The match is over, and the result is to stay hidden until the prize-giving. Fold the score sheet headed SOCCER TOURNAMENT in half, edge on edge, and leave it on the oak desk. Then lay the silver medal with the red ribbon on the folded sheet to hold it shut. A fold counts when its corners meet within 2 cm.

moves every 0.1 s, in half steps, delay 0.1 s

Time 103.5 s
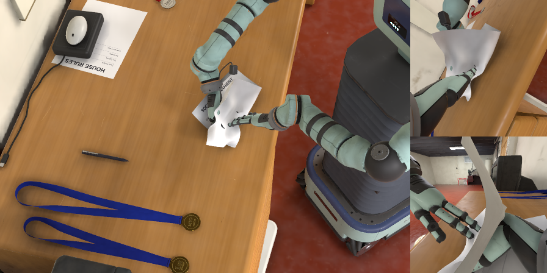C560 R500870475562571466453499412048t514496604i513577607m505536562e530822563 L519868465495598483590497456025t547413563i523379581m504370585e585797407

Rt499497500i499502499
Rt498497500i499503499
Rt498498500
hold
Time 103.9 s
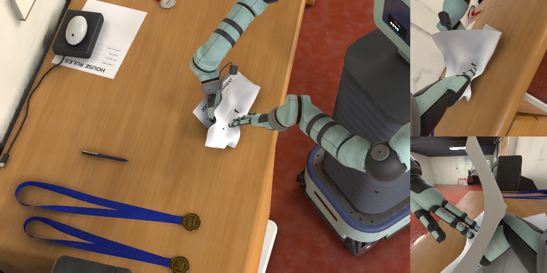C560 R500870475562571466453499412051t514493604i513578606m505536562e530822563 L519868465495598483590497456025t547413563i523379581m503371586e585797407

Rt499499499 Lm501501500
Ri500501500
Rt499500499i499500500
Rt499502500
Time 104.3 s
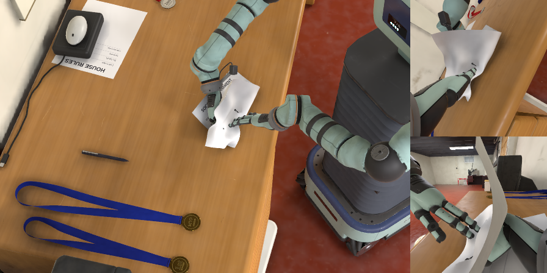C560 R500870475562571466453499412052t513493603i513579606m505536562e530822563 L519868465495598483590497456025t547413563i523379581m504372586e585797407

Rt499504501
Rt501504501i500499500
Rt500503501 Lm500499500
Rt499502500
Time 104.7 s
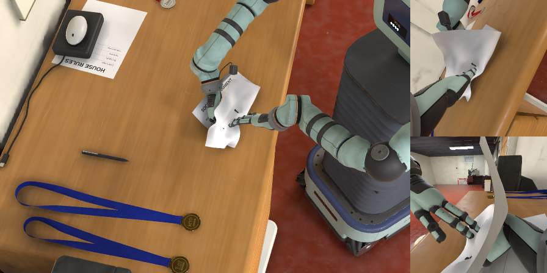C560 R500870475562571466453499412049t514496604i513579606m505536562e530822563 L519868465495598483590497456025t547413563i523379581m504372586e585797407

hold
Ri500498500
Rt500501500 Lm500499499
Rt501501500 Lm500499498
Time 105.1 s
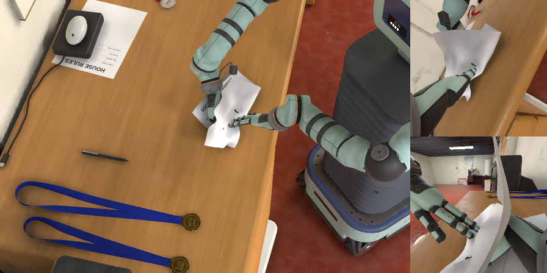C560 R500870475562571466453499412048t514496603i513578606m505536562e530822563 L519868465495598483590497456025t547413563i523379581m504371586e585797407

Lm500500499
Rt501500500i499498501 Lm500500499
Rt501500500i499497501 Lm500500499
Rt502500500 Lm500500498
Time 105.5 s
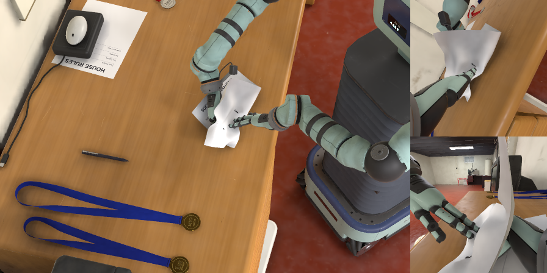C560 R500870475562571466453499412048t515497603i513577606m505536562e530822563 L519868465495598483590497456024t547413563i523379581m504373588e585797407

Rt501499500 Lm500500498
Rt498497501 Lm500500497
Rt497496501i499498500 Lm500496492
Rt497496500i499499500
